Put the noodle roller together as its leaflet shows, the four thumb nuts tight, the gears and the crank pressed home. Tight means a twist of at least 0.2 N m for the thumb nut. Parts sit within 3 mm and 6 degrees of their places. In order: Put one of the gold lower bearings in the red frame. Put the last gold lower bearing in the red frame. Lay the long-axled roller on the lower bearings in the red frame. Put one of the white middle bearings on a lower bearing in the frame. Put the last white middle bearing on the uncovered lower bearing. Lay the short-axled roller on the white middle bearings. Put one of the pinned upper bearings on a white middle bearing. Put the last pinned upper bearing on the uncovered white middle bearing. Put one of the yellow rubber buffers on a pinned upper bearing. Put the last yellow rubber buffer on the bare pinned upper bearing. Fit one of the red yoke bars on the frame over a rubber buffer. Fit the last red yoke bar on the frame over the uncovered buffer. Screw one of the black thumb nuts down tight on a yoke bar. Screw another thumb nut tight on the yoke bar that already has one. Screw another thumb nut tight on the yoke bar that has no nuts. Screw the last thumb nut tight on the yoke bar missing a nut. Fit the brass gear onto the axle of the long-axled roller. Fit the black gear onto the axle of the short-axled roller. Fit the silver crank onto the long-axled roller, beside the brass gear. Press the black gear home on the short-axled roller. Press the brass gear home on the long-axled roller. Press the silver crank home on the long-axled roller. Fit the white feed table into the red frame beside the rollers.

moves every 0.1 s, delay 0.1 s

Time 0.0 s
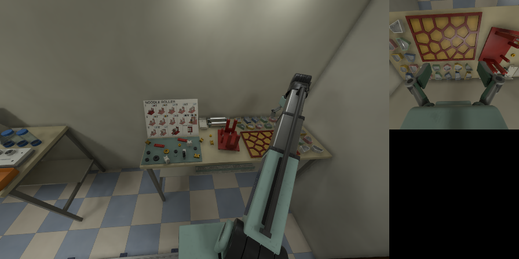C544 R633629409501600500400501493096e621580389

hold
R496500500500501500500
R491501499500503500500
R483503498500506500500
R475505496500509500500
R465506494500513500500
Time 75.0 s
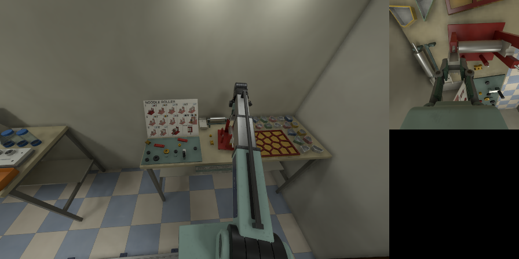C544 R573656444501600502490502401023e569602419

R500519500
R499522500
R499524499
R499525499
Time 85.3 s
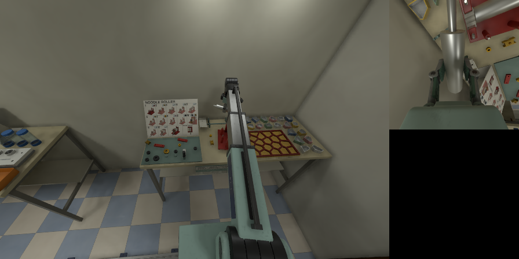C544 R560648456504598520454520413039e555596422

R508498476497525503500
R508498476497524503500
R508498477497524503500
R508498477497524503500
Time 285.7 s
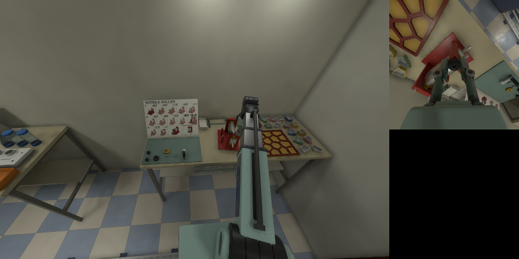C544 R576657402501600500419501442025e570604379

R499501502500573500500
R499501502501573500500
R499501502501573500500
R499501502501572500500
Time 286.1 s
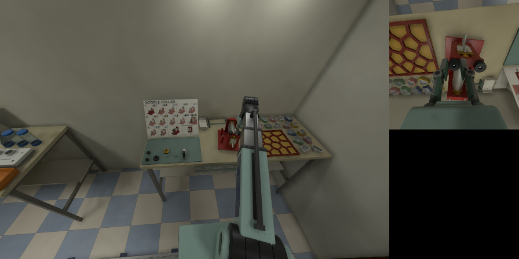C544 R576657402501600499400501506025e570604379

R499501502500572500500
R500501501500572500500
R500501501500572500500
R500501501500573500500
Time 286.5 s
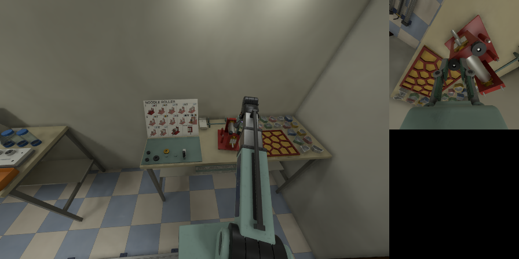C544 R576657403501600499433501574025e570604379

R500501501500573500500
R500501501500573500500
R500501501500572500500
R500501501500572500500
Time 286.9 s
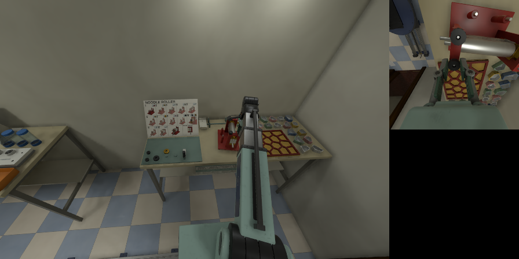C544 R576657403500600499514501599025e571604379

R500501501500572500500
R500501501500573500500
R500501501500573500500
R499501500500567500500
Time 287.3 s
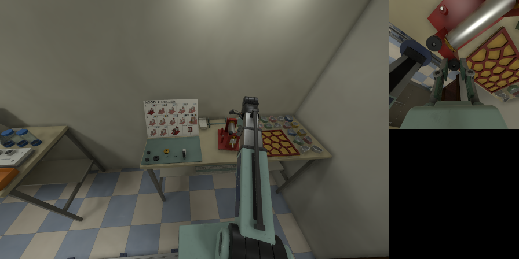C544 R576657403499600499579502561025e571604379

R499501500500556499500
R499501500500540499500
R499501500500524499500
hold
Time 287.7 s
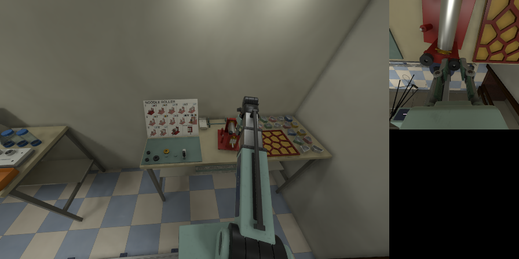C544 R576657403499600500600501507025e570604379

R499501500500504500500
hold
hold
hold
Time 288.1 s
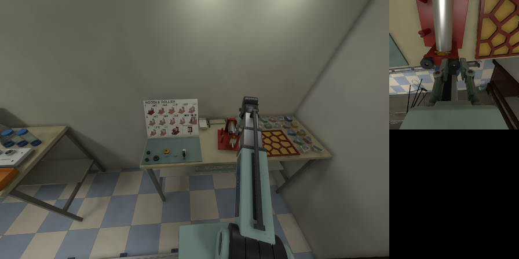C544 R576657403499600500600501500025e570604379

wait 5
R499501500500499500515
R499501500500499500510
hold
hold
hold
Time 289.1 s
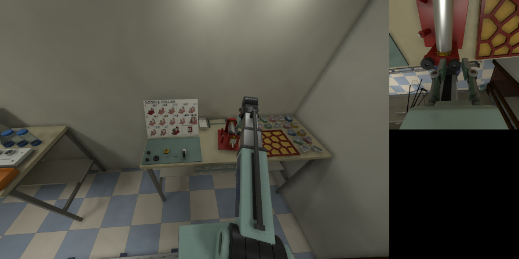C544 R576657403499600500600501501035e570604379

hold
R500500500500495500500
R500500500500485500500
R501500500500470500500
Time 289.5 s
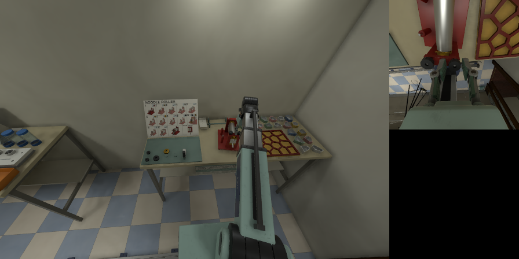C544 R576657403499600500600501503035e570604379

R501499500500454500500
R500499499500441500500
R500499499500433500500
R500500499500430500500
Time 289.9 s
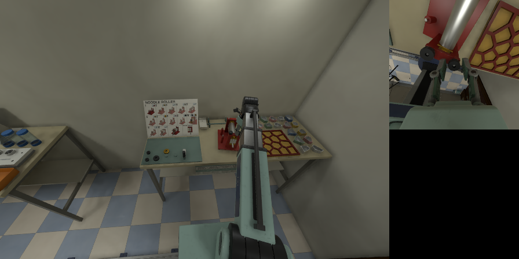C544 R576657403499600500587501549035e570604378

R500500500500429500500
R500500500500429500500
R500500500500429500500
R500500500500433500500
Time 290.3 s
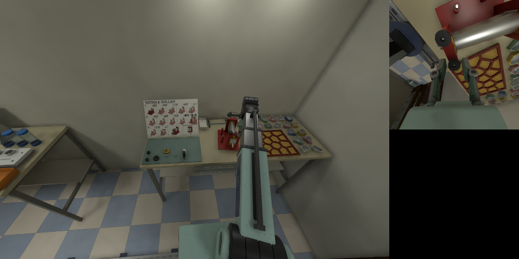C544 R576657403500600499530501595035e570604378

R500500500499443500500
R500500500499458500500
R500500500500475500500
R500500500500488500500
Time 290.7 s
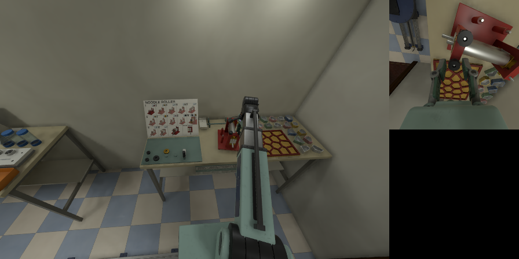C544 R576657403500600499471501596035e570604378

hold
R500500500500499500478
hold
hold
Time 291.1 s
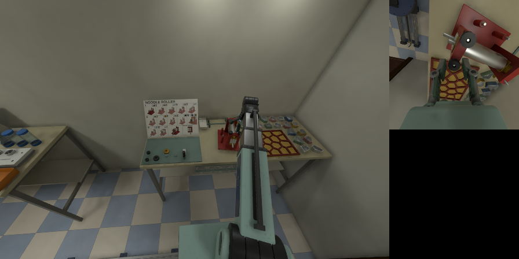C544 R576657403500600499465501594035e570604378

hold
hold
hold
R500500500500505500500
R500500500500515500500
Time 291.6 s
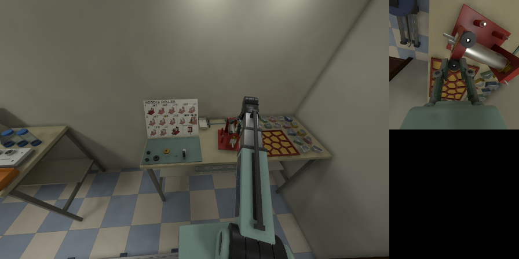C544 R576657403500600499465501594025e571604378

R500500500500530500500
R500500500500547500500
R500500500500559500500
R500500500500567500500
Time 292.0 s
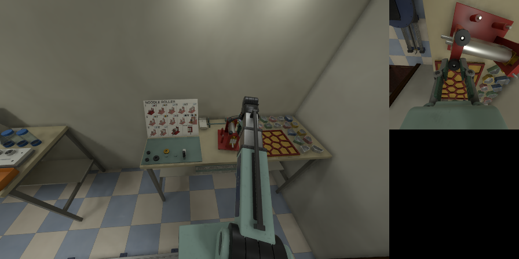C544 R576657403500600499497501600025e570604378

R500500499500570500500
R500500499500571500500
R500500499500571500500
R500500499500572500500
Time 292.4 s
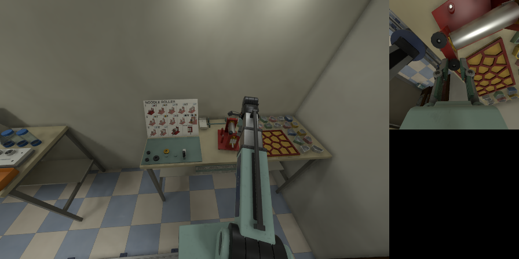C544 R576657403499600499566501576025e570604378

R499500499500567500500
R499500499500557500500
R499500499500542500500
R499500499500525500500
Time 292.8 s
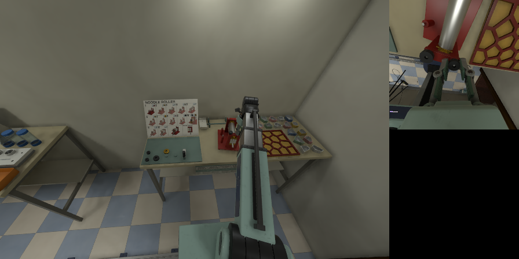C544 R576657403499600500597501522025e570604378

hold
hold
hold
hold
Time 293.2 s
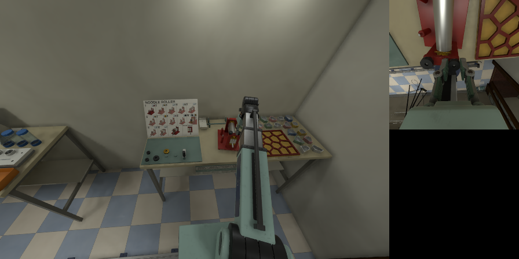C544 R576657402499600500600501501025e570604378

hold
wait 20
R499500499500500500515
R499500499500500500510
hold
